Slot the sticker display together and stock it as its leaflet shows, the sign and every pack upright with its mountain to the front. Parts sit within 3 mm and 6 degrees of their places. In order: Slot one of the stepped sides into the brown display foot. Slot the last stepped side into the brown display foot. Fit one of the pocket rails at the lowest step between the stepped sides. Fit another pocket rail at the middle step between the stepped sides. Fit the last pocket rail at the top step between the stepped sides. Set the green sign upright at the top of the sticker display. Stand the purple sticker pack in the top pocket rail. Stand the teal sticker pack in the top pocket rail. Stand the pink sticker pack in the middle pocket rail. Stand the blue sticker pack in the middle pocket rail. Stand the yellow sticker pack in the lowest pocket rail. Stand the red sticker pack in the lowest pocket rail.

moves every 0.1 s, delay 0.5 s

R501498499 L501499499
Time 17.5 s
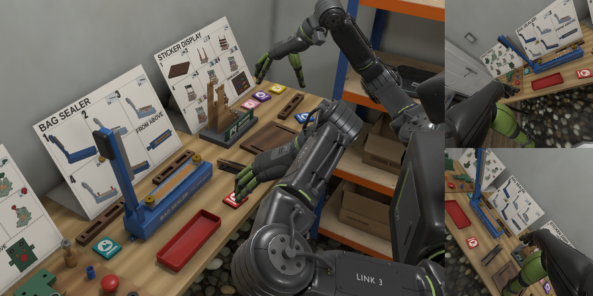C536 R543653531500600500402500521096t515488623i521606624m504606625r487607622l472604602e615660540 L528659425500600500598500479096t515512623i521394624m504394625r487393622l472396602e521623351

hold
Ri501500500r500489501l500498501
Ri502500500m501500500r500458494l502476507
Rm502500500r502437467l506446496
Rr503452448l507440467
R501499498i501500500l505464455
Rl501491467
Rl500501486
Rr500500498l500501496
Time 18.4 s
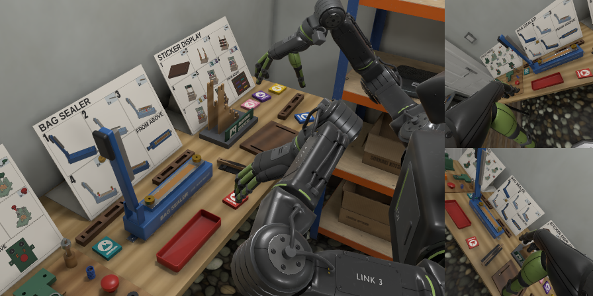C536 R543653531500600500402500521096t515488623i523605624m505606625r487574619l473587608e615660540 L528659425500600500598500479096t515512623i521394624m504394625r487393622l472396602e521623351

Rr500501496l500501497 B503501497
Rr500500498 B510503487
Rr500500498 B520506474
B530508463
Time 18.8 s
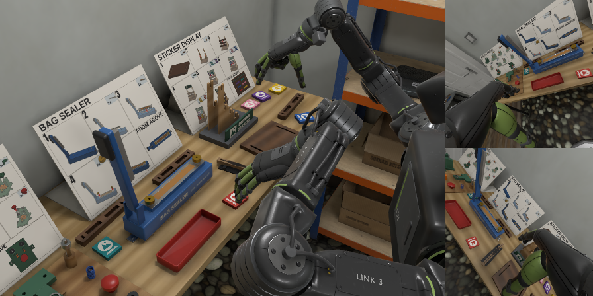C536 R543653531500600500402500521096t515488623i524605624m506606625r490540571l479538564e615660540 L528659425500600500598500479096t515512623i521394624m504394625r487393622l472396602e521623351

R495500499 B539511452
B546512442
B553513435
B556514431
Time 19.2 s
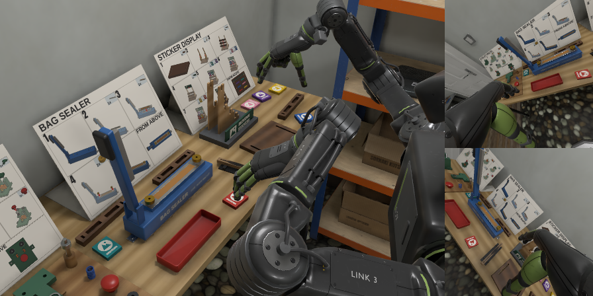C536 R545652532500600500403500524096t515488623i524605624m506606625r490540568l478539560e616660540 L527659427500600500597500477096t515512623i521394624m504394625r487393622l472396602e518623353

B558515427
B559514426
B557514429
B554514433
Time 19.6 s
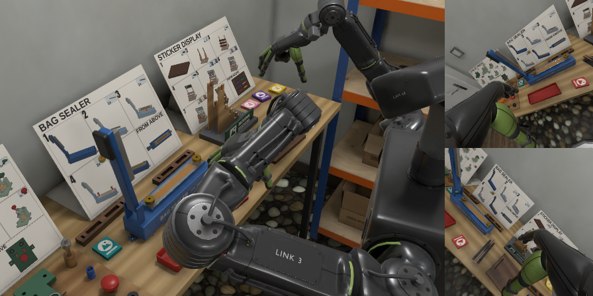C536 R546652541500600500408500538096t515488623i524605624m506606625r490540567l478539560e618660538 L512659440500600500592500462096t515512623i521394624m504394625r487393622l472396602e495623366

B549512439
B542511448
B534509457
B525507468
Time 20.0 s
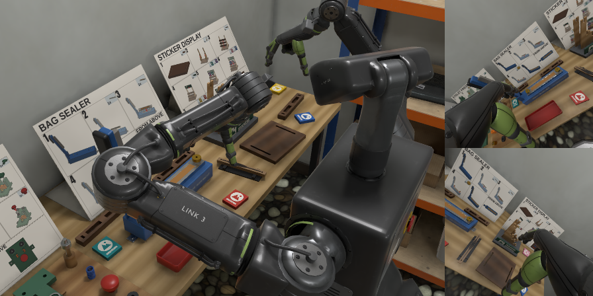C536 R551653554500600500418500558096t515488623i524605624m506606625r490540567l478539560e621660535 L496659463500600500582500443096t515512623i521394624m504394625r487393622l472396602e464623394

B516505480
hold
hold
hold
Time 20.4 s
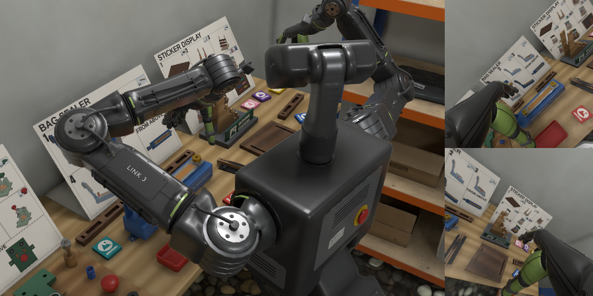C536 R557653564500600500430500571096t515488623i524605624m506606625r490540567l478539560e623660532 L487659484500600500570500429096t515512623i521394624m504394625r487393622l472396602e442623423

hold
hold
hold
hold
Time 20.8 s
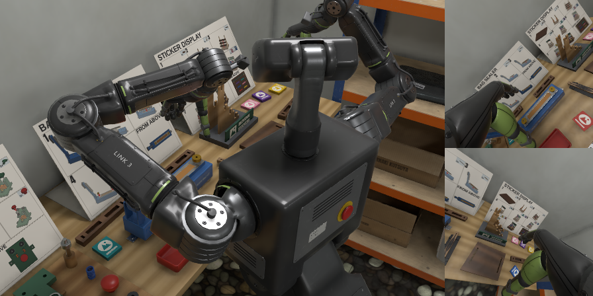C536 R559653566500600500433500574096t515488623i524605624m506606625r490540567l478539560e624660530 L485659489500600500567500426096t515512623i521394624m504394625r487393622l472396602e436623434

hold
hold
hold
R492497496498499504500t500506501i500491501m500493500e500498500
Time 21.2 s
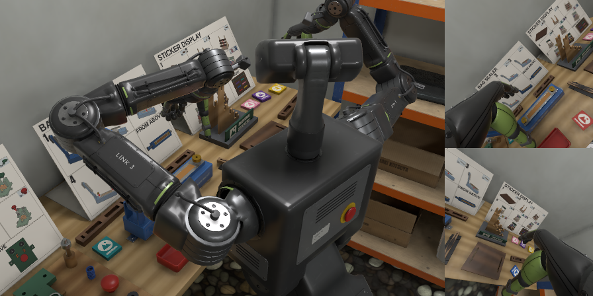C536 R559653566500600500433500574096t515488623i524605624m506606625r490540567l478539560e623660531 L485659489500600500567500426096t515512623i521394624m504394625r487393622l472396602e435623434

R483496494495499508500t500512501i500485501m500488500e501497500
R475499499493501511500t500513501i500487500m500488500e499497501
R469505507493504513500t500512500i500489500m500488500e496504502
R469515518493505514500t500513500i500488500m500488500
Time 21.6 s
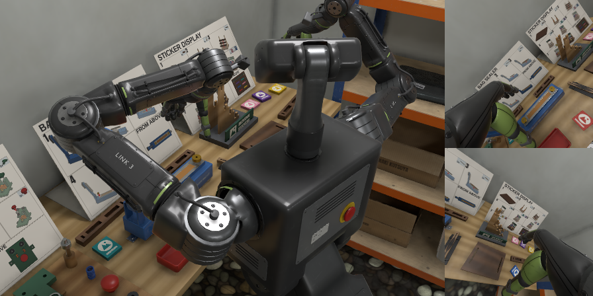C536 R559653565500600500433500574096t515488623i524605624m506606625r490540567l478539560e623660531 L485659489500600500567500426096t515512623i521394624m504394625r487393622l472396602e435623434

R471525525492504513500t500513500i500488500m500488500
R473530526491500512500t500512500i500488500m500488500e482528505
R473533524490496511500t500510500i500488500m501488500
R474535523490493510500t500509500i500488500m501488500
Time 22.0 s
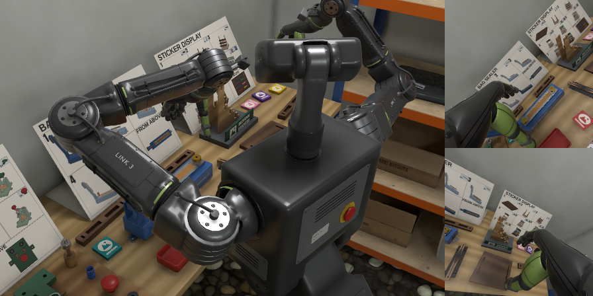C536 R550653565487599492434497575076t515501624i524590625m506593625r490540567l478539560e623659531 L485659489500600500567500426096t515512623i521394624m504394625r487393622l472396602e435623434

R475535523491492508500t500509500i500494500m500489500
R476536523491491507500t500509500i500496500m500495500
R475536524491491507500t500504500m500496500
R475537523491491507500t500500499m500499500
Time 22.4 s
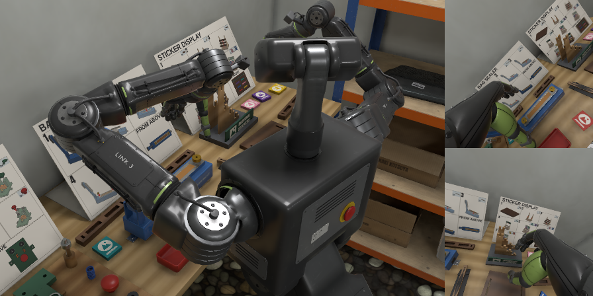C536 R537664575469593479436496577044t515516624i524574625m506577625r490540567l478539560e617667533 L485659489500600500567500426096t515512623i521394624m504394625r487393622l472396602e435623434

R475537521491491507500t500504499i500497499m500496499r500500499l501500499
R480531515493492505500t500499500i500499500m500499500l501500500
R484524511495494504500t500504499i500498499m500498499
R486521510496495503500t500500501i500502500m500501500
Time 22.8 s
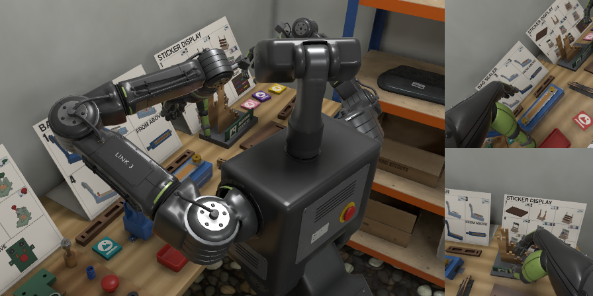C536 R526680586462584461427499568023t515527625i524565626m506566625r490540567l478539560e604677536 L485659489500600500567500426096t515512623i521394624m504394625r487393622l472396602e435623434

R488520502498497502500
R490519494499499501500
R495513493
R498503496500500500500
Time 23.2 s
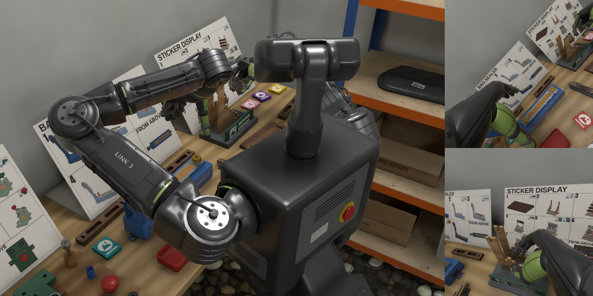C536 R516695594461574445419501558020t515528624i524563625m507563625r490540566l479539559e585678540 L485659489500600500567500426096t515512623i521394624m504394625r487393622l472396602e435623434

hold
hold
R500499498
hold
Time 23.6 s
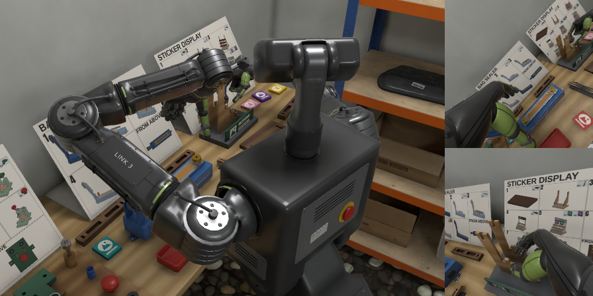C536 R511704594461570440416500555020t515529625i524565625m507564625r490540566l479539559e575675541 L485659489500600500567500426096t515512623i521394624m504394625r487393622l472396602e435623434

hold
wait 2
R500497497
hold
R501497497
